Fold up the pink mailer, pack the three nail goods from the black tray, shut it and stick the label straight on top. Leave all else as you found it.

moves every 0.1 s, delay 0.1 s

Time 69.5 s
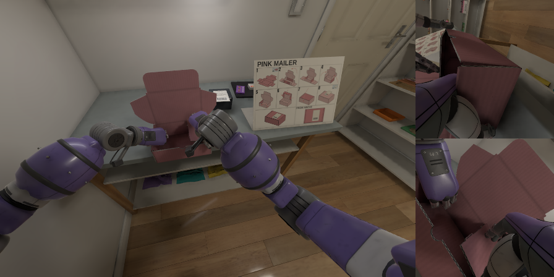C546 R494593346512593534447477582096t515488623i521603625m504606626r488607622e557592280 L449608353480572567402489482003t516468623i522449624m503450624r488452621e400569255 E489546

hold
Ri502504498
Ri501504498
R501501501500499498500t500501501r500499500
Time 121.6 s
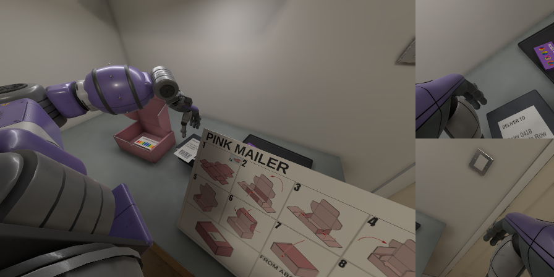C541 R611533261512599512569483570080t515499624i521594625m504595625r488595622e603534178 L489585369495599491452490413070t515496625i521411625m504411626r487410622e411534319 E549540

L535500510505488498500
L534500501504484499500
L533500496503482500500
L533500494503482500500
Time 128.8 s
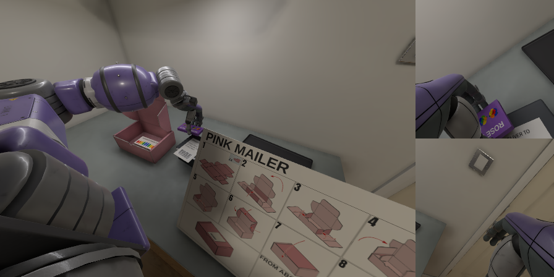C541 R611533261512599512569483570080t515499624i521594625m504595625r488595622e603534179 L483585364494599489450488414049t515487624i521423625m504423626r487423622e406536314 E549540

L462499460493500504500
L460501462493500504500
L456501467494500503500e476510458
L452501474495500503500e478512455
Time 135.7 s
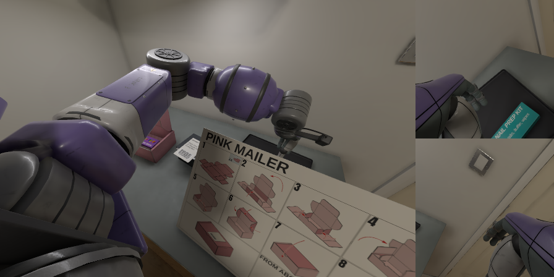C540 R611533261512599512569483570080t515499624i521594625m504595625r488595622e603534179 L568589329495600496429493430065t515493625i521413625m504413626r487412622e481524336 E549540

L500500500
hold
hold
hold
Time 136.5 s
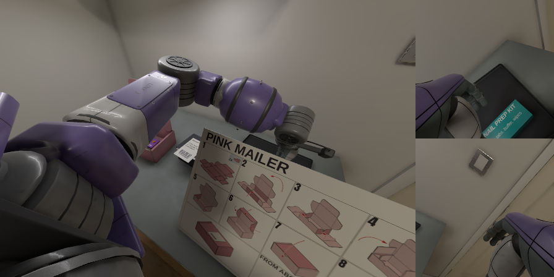C541 R611533261512599512569483570080t515499624i521594625m504595625r488595622e603534178 L567600329495600493438492422059t515489625i521416625m504415625r487415622e485530336 E549540

L499529499500495500500t500501500i500501500m500501500e507512498
L499522500t500501500e506510498
L500512500
hold
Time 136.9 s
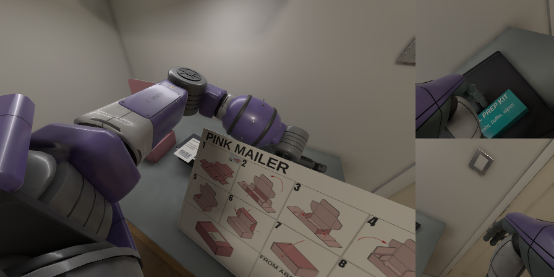C541 R611533261512599512569483570080t515499624i521594625m504595625r488595622e604534178 L567609329495600493441492420058t515489625i521417625m504416625r487415622e487534335 E549540

Li500499500
Lt500498500i500503500m500503500r500503500
Lt500492500i500508500m500508500r500508500
Lt500489500i500512500m500512500r500512500
L499502500499500501500t500489500i500512500m500511500r500511500
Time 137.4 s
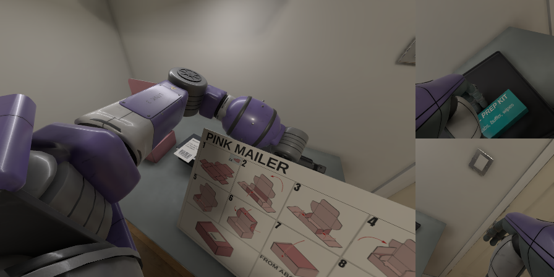C541 R611533261512599512569483570080t515499624i521594625m504595625r488595622e603534178 L567610329496600494441492419046t515484625i521422625m504423625r487422622e487534335 E549540

Lt500496499i500502500m500501500r500505500
Lt501483496i500508498m500501499
L499502499t503470491i500515496m500505498
Lt503466489i500520495m500509497r500504499
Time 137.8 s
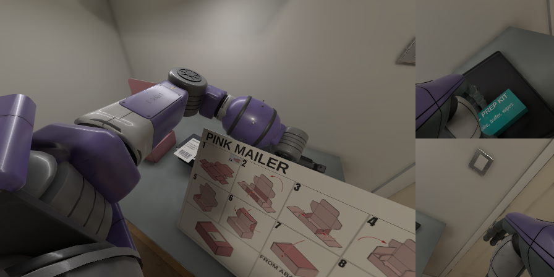C540 R611533261512599512569483570080t515499624i521594625m504595625r488595622e604534178 L567610329495600493441492419041t515480624i521424625m504425625r487427622e487534335 E549540

Lt503466489i500523495m500512497r501507498
hold
Lt502467489
Lt502467489i499521495
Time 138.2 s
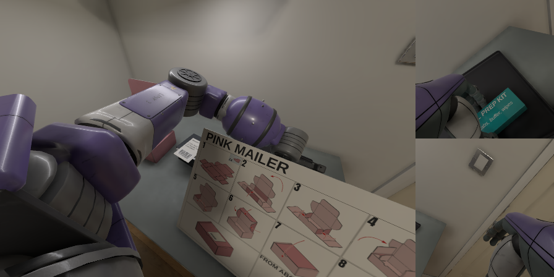C541 R611533261512599512569483570080t515499624i521594625m504595625r488595622e604534178 L567610329495600493441492419038t516479624i521425625m504427625r488428621e487534335 E549540

Lt501469490i499520495m501509497r500505499
L499498500t501472492i499518496m501508498r500504499
L498480506t501473492i500517496
L495461513t500474493
L487459520501499500500t500475493i500516497m500507498
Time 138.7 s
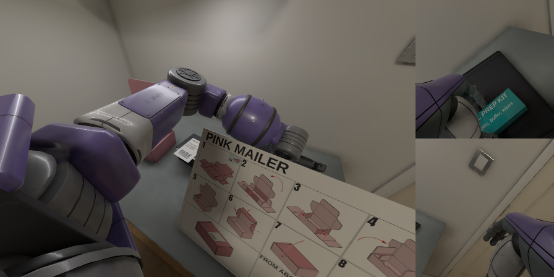C541 R611533261512599512569483570080t515499624i521594625m504595625r488595622e603534178 L566602331495600493441491419039t516480624i521425625m504426625r488429621e484531336 E549540

L477469526501498499500e469484506
L469482531501498499500e461490506
L462489534502497499500t500476494e458494504
L458492536502497499500
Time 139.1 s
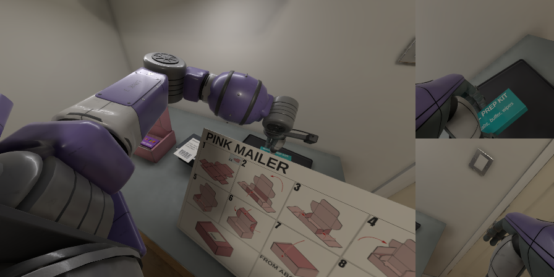C541 R611533261512599512569483570080t515499624i521594625m504595625r488595622e603534178 L554592344497600495444494417039t516480624i521425625m504426625r488428621e468526338 E549540

L458493536502497499500i499515497
L459494534502497499500
L457493533502497499500
L456494529501497499500
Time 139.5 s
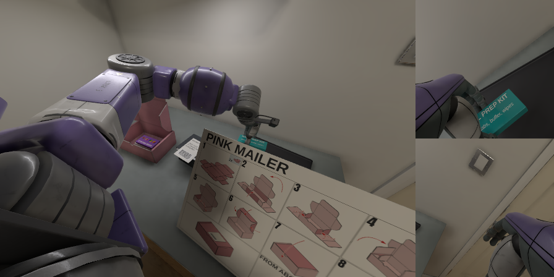C541 R611534261512599512569483570080t515499624i521594625m504595625r488595622e603535178 L539590357499600498447497415039t515480624i520425625m504427625r488429621e449528337 E549540

L453494526t501474493i500516497
L452495521500499501500
L449495518499498501500
L448496514498499501500
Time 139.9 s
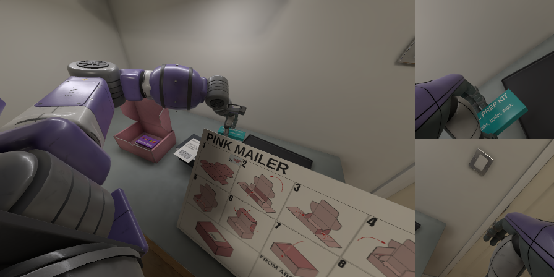C541 R611534261512599512569483570080t515499624i521594625m504595625r488595622e603535178 L516587369499600498450497413039t515480624i521425626m504427625r488429621e430530332 E549540

L446496511497499502500
L448496504497499502500
L453497496496499502500
Re500500499 L456497485495500503500e469512474
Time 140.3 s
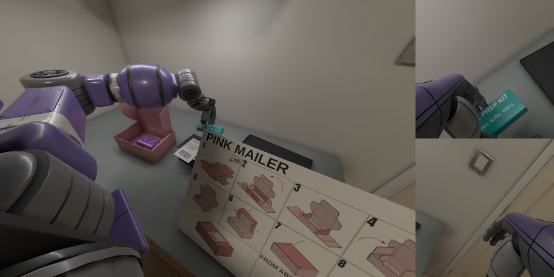C541 R611534261512599512569483570080t515499624i521594625m504595625r488595622e604535178 L496586371497600494451494413039t515480624i521425626m504427625r488429621e414533322 E549540

L459498474494500504500e470515472
L464499465494500504500
L464500461493500504500
L463500462493500504500
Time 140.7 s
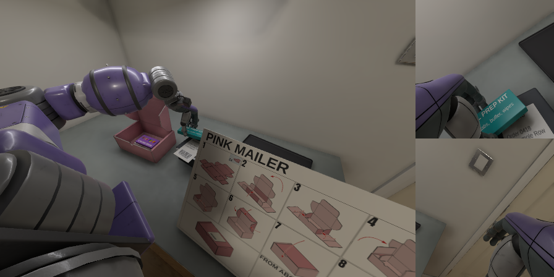C541 R611534261512599512569483570080t515499624i521594625m504595625r488595622e603534178 L477585357492599485452483414039t515480624i521425626m504427625r488429621e402538309 E549540

L460500466494500503500e475513461
L456501473495500503500e478514459
L452501481e480512456
L451501494e486508462
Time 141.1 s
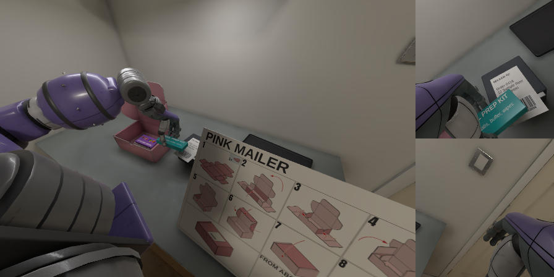C540 R611533261512599512569483570080t515499624i521594625m504595625r488595622e604534178 L458585345488597479452476415039t515480624i521425626m504427625r488429621e392543291 E549540

L450501506e490506469
L450500516501500500500e494505477
L451500522502500499500e497505485
L459502528504500498500e500506495
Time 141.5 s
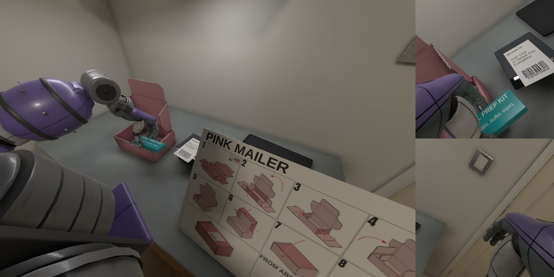C541 R611533261512599512569483570080t515499624i521594625m504595625r488595622e603534178 L439585350489597480452477415039t515480624i521425626m504427625r488429621e389546280 E549540

L466505534505500498500e502505504
L480510541508500497500e505505514
L491513544509500496500e506506516
L498509529506500497500t500475493r500503500
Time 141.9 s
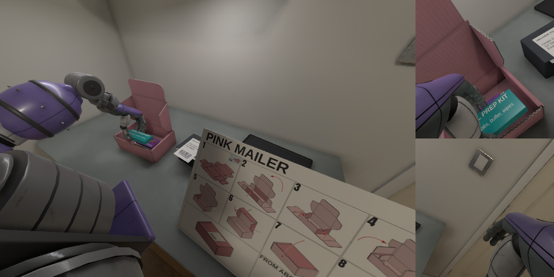C541 R611533261512599512569483570080t515499624i521594625m504595625r488595622e603534178 L428588365494599488451487414039t515480624i521425626m504427625r488429621e390549285 E549540

hold
L502500501
hold
L501500500501499500500
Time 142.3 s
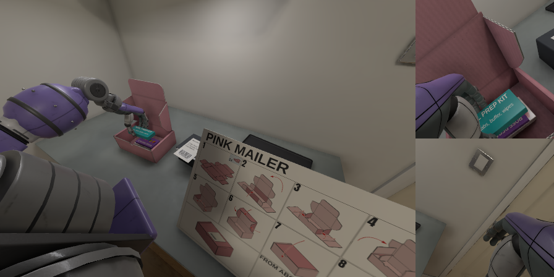C540 R611534261512599512569483570080t515499624i521594625m504595625r488595622e603534178 L428590371496600492451491413039t515480624i521426626m504427625r487428622e391549286 E549540

hold
L502509503
L504525509
L505532511e505506510
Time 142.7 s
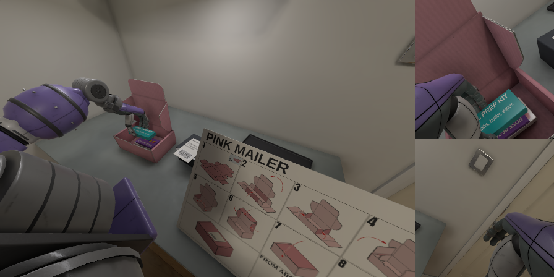C540 R611534261512599512569483570080t515499624i521594625m504595625r488595622e603534178 L428593372496600492451491413039t515480624i521426626m504427625r487428622e391549287 E549540

L503527507
L502515502t500487497i500508498m500504499r500502500
L501507500t501500500i500501500m500501500r500501500
Lt500501500i500499500m500499500r500499500
